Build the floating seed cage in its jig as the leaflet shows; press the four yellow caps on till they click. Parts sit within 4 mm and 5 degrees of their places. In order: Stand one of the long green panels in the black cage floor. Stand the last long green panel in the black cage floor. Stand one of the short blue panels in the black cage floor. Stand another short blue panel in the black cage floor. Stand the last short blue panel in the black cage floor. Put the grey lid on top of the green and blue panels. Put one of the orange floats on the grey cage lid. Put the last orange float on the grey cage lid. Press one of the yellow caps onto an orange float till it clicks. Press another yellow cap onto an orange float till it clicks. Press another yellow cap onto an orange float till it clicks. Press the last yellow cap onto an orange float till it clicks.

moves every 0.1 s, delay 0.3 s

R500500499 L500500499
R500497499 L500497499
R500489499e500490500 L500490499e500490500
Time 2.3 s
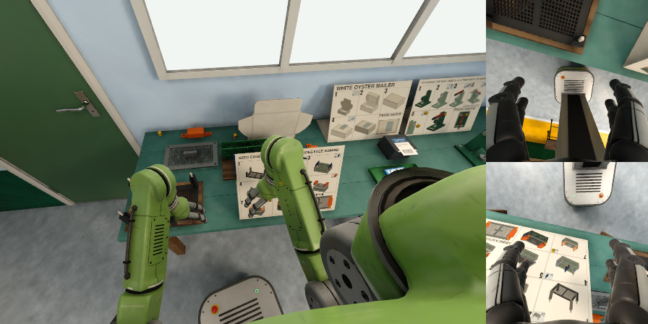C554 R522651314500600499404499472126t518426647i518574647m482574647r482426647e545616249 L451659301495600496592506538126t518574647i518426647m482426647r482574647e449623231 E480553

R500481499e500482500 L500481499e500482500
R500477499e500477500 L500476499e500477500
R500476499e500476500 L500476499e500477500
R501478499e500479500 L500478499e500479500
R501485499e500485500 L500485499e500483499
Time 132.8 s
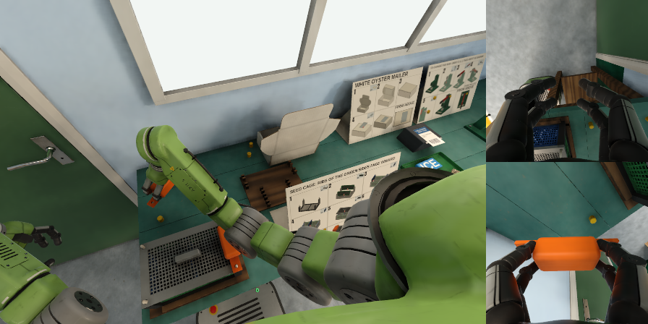C554 R434647321470595509461497408090t519447647i518552647m482552647r482447647e505630282 L365648280503600494480507598034t519525647i518475647m482475647r482525647e424612240 E480553

R496500433499476504500
R499500432499476505500
R501500434499477505500
R503501438500480506500
R503504452500484505500
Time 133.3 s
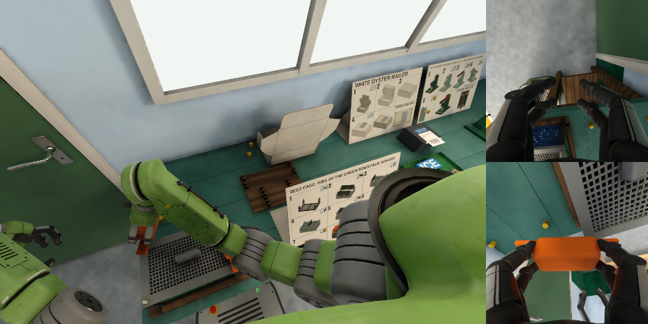C554 R432647291464593496500495400090t519447647i518552647m482552647r482447647e510634270 L365648280503600494480507598034t519525647i518475647m482475647r482525647e424612240 E480553

R503508473499491503500
R502509489499496501500
hold
hold
hold
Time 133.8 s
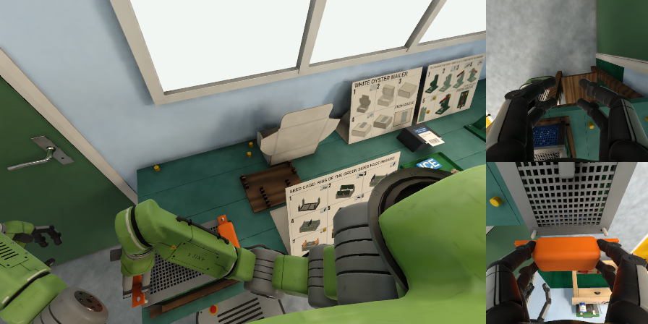C554 R432650268460590485528497404090t519447647i518552647m482552647r482447647e515639264 L365648280503600494480507598034t519525647i518475647m482475647r482525647e424612241 E480553

hold
hold
hold
hold
hold
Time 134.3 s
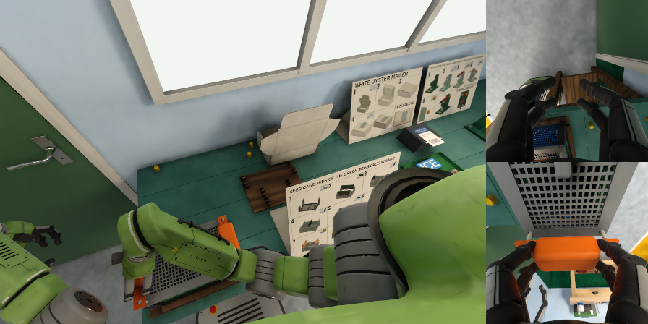C554 R432650268460590485528497404090t519447647i518552647m482552647r482447647e515639264 L365648280503600494480507598034t519525647i518475647m482475647r482525647e424612241 E480553

hold
R502503500
R504506501500499501500
R504508501
R502509500
R501511500
R501512500
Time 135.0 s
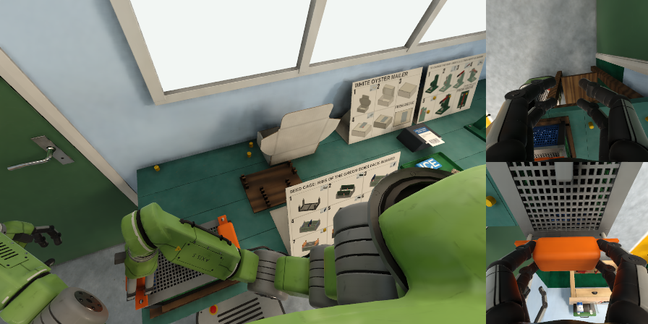C554 R433653268459590485529497404090t519447647i518552647m482552647r482447647e517640264 L365648280503600494480507598034t519525647i518475647m482475647r482525647e424612241 E480553

R501511499
R501508499
hold
R501503499
hold
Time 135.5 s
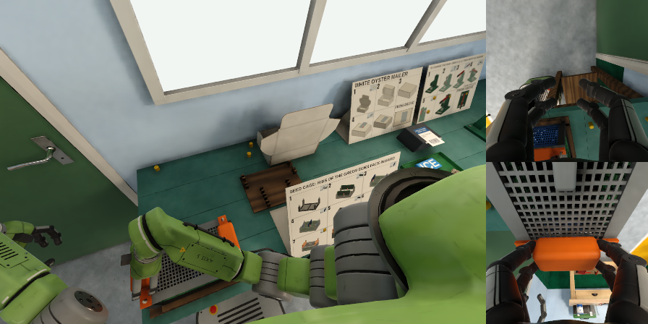C554 R433658268459590485529497404090t519447647i518552647m482552647r482447647e519642263 L365648280503600494480507598034t519525647i518475647m482475647r482525647e424612241 E480553

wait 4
Rt500514500i500479499m500479499r500522499
Rt500499500i500500501m500500501r500500501
Ri500501500m500501500r500499500
Rt500498500i500501500m500501500r500499500
Rt500499500i500502500m500501500r500499500
Rt500498500i500502500m500502500r500498500
Rt500491500i500509501m500509500r500491500
Rt500490500i500512500
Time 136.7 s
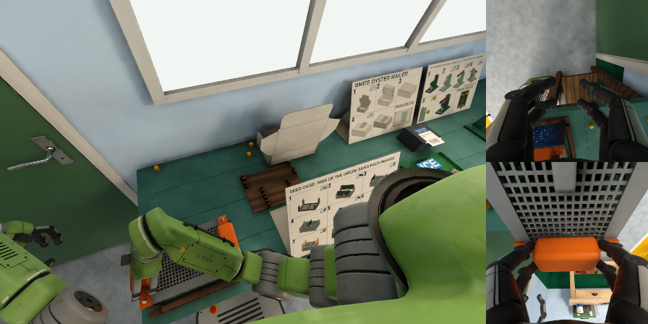C554 R433658268459590484529496404095t519444646i518555646m482555647r482444647e519642263 L365648280503600494480507598034t519525647i518475647m482475647r482525647e423612241 E480553

Rt500490500i500512500r500495500
Rt500494499i500509499
R501501500
Rt500499499i500502500
Ri500499500
Rt500502500
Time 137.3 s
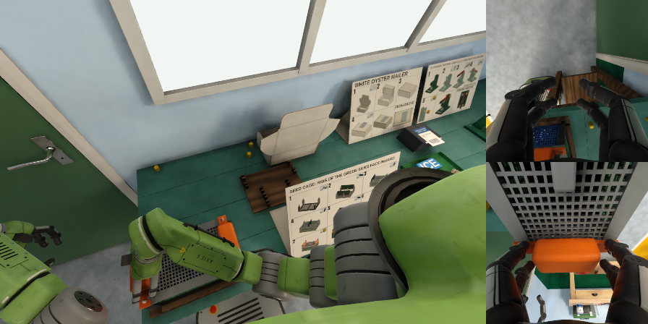C554 R433659268459590485529497404120t519433646i518569646m482563647r482437647e520642263 L365648280503600494480507598034t519525647i518475647m482475647r482525647e423612241 E480553

Rt500504501i500497501m500498500r500502500
Rt500509502i500490503m500491502r500509502
Rt500513503i500483504m500484502r500516502
R501498499t500514503i500481504m500483502r500517502
R500493499t500511502i500485503m500490501r500510501
R500483499t500504500i500493501m500496500r500505500
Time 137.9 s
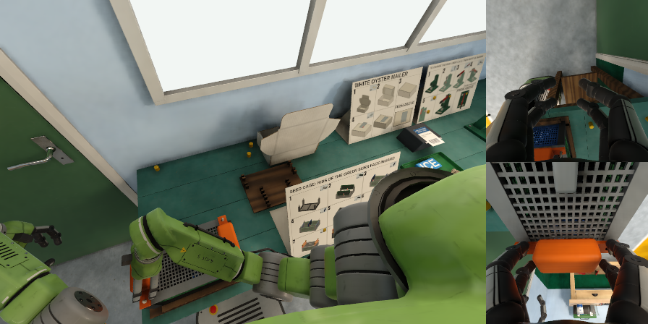C554 R433658268459590485529497404108t519439647i518563648m482554648r482445648e520642263 L365648280503600494480507598034t519525647i518475647m482475647r482525647e423612241 E480553

R500469498t500499499i500503499m500499500r500502500
R500467498t500497499i500506499m500501500r500499500
R501476499t500496499i500507498m500502499r500498499
R502487500t500496499m500503499r500497499
Rt500494499i500504498m500509498r500492498
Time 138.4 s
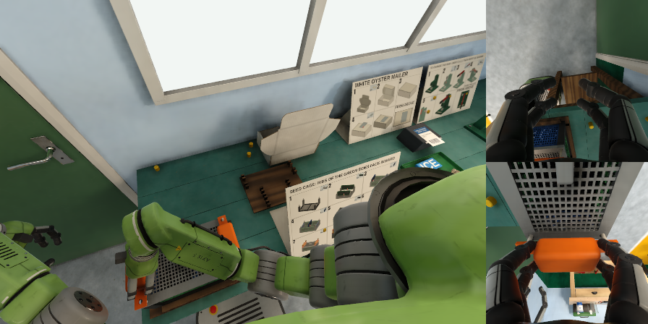C554 R433647268459590485529497404099t519443648i518559649m482555648r482445648e515638264 L365648280503600494480507598034t519525647i518475647m482475647r482525647e424612241 E480553

Rm500508499
Rr500494499
Rm500502500
hold
R501499499
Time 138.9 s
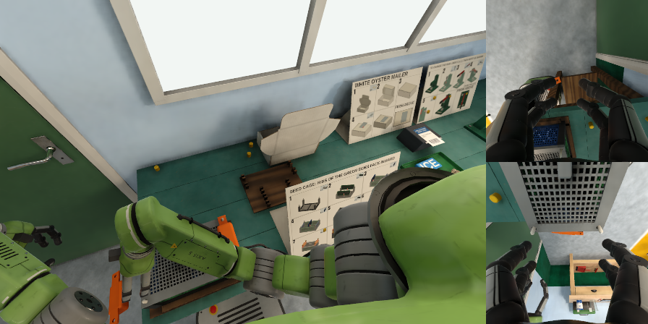C554 R433645268459590485529497404110t519437647i518563647m482563647r482437646e514637264 L365648280503600494480507598034t519525647i518475647m482475647r482525647e424612240 E480553

hold
hold
hold
hold
hold
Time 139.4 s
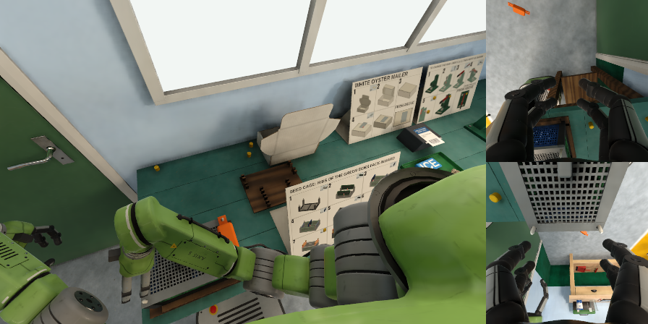C554 R433645268459590485529497404111t519437646i518563647m482564647r482437646e514637264 L365648280503600494480507598034t519525647i518475647m482475647r482525647e424612241 E480553

hold
hold
hold
hold
hold
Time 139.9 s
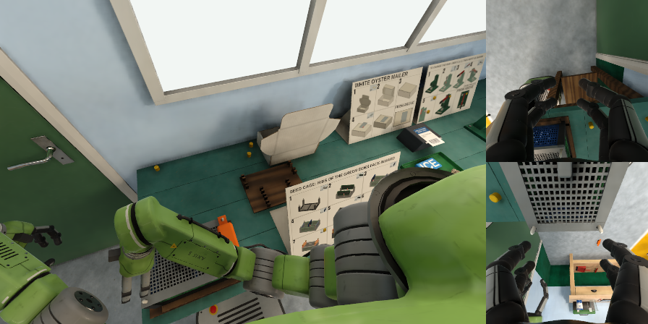C554 R433645268459590485529497404111t519437646i518563647m482564647r482437646e514637264 L365648280503600494480507598034t519525647i518475647m482475647r482525647e424612241 E480553

hold
R502494503t500507500i500495500m500495500r500506500
R504489509500500499500t500512500i500489500m500489500r500512500
R510491525501500498500t500512500i500488500m500488500r500513500
R515496542502499497500i500488500m500489500r500513500
R520498555502499496500t500504500i500488500m500488500r500513500
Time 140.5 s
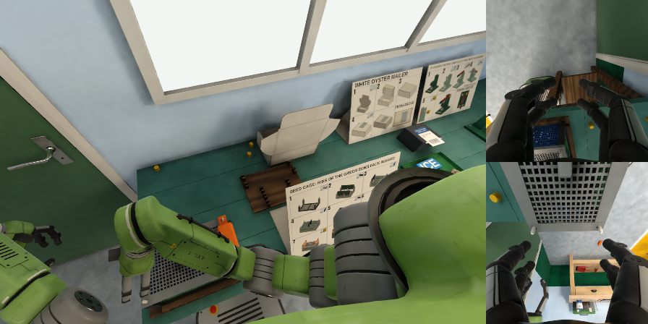C554 R433644269459590485529497404105t519440647i518561647m482562647r482439646e513635265 L365648280503600494480507598034t519525647i518475647m482475647r482525647e424612241 E480553

R523498562502499495500t500503500i500488500m500488500r500513500
R524499563503499495500t500505500i500488500m500488500r500513500
R524499561503499495500t500507500i500488500m500488500r500512500
R525500559503500495500t500509500i500488500m500488500r500512500
R528501557503500494500t500509500i500488500m500488500r500505500
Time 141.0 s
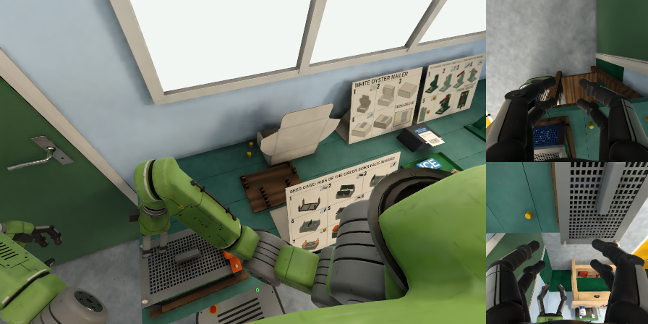C554 R444642299467593487531497405073t519452647i518541647m482542647r482461646e515628275 L365648280503600494480507598034t519525647i518475647m482475647r482525647e424612240 E480553

R529501556503499494500t500511500i500495500m500495500r500505500
R530501555504499495500t500512500i500495500m500495500r500504500
R531499553504499495500t500501500r500502500
R531498551503499495500t500506499i500487497m500486497r500512498
R531498551503499495500t500502500i500499500m500499500r500501500
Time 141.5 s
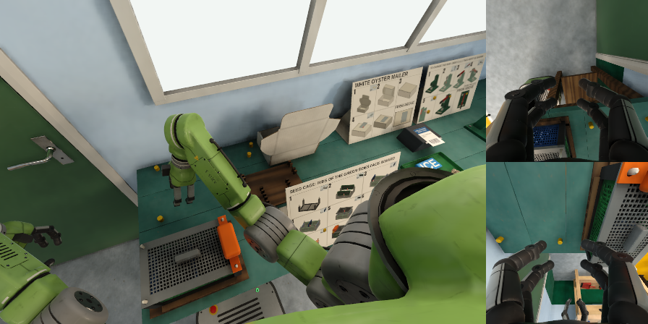C554 R458642330476596490532498405046t519467647i518529647m482529647r482471646e517617286 L365648280503600494480507598034t519525647i518475647m482475647r482525647e424612240 E480553

R531499552504499495500t500505500m500501500
R533499550504499494500i500502500m500502500r500499500
R534498547503499494500t500502500i500503500m500503500r500498500
R535497546503499495500
R536496547503499495500t500501500i500502501r500498501
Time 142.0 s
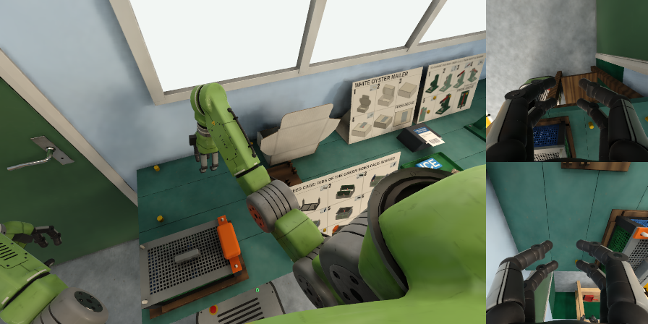C554 R475641358486599493534499406037t519472646i518525646m482525646r482475646e518608300 L365648280503600494480507598034t519525647i518475647m482475647r482525647e424612240 E480553

R537498546504499495500
R538499544504499495500
R538500540503499494500
R536501535503499495500
R528507526503499496500
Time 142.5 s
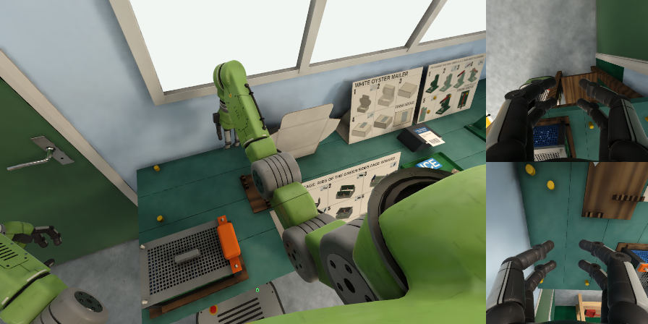C554 R495641383495600496536498407037t519473646i518526647m482526646r482473647e521600315 L365648280503600494480507598034t519525647i518475647m482475647r482525647e424612240 E480553

R517515517
R507528509502500499500
R501539503
R499545500
R499545500
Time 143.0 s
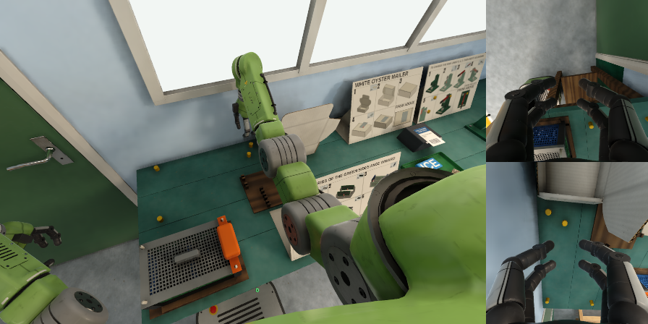C554 R507645395501600498538498407037t519473646i518526647m482526646r482473647e524599323 L365648280503600494480507598034t519525647i518475647m482475647r482525647e423612240 E480553

R500545499
R500543498
R499532498
R498519498
R499508499
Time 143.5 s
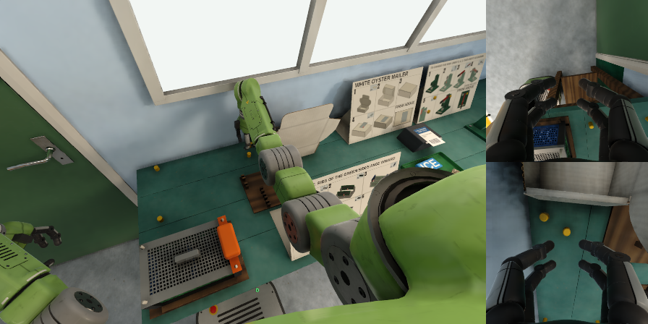C554 R508671396501600498538498407037t519473646i518526647m482527646r482473647e525610322 L365648280503600494480507598034t519525647i518475647m482475647r482525647e424612240 E480553

hold
R500499499
hold
hold
hold
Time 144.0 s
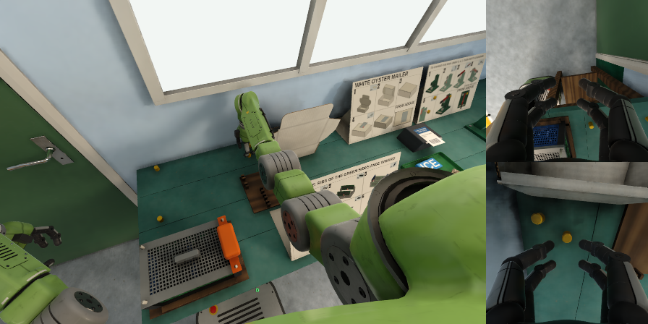C554 R507676396501600499537499407037t519473646i518526647m482527646r482473647e525612322 L365648280503600494480507598034t519525647i518475647m482475647r482525647e424612240 E480553

hold
R501498499 L501497499
R501493499e499493501 L501492499e499493501
R501488499e499488501 L501489499e499489501
R501489499e499488501 L501490499e499490501
R501495498e499494501 L501495499
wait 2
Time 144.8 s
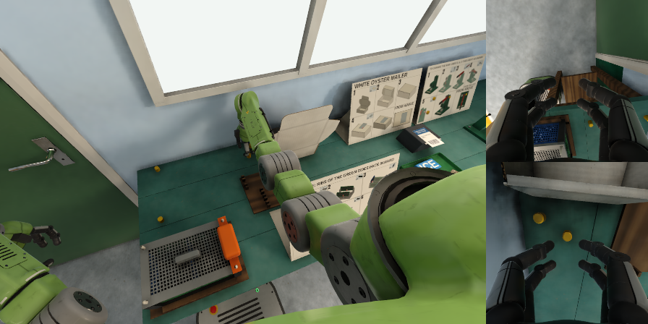C554 R507676396501600499537499407037t519473646i518526647m482527646r482473647e525611322 L365648280503600494480507598034t519525647i518475647m482475647r482525647e424611240 E480553

hold
hold
R501502499
R501507498501500500500
R500514498
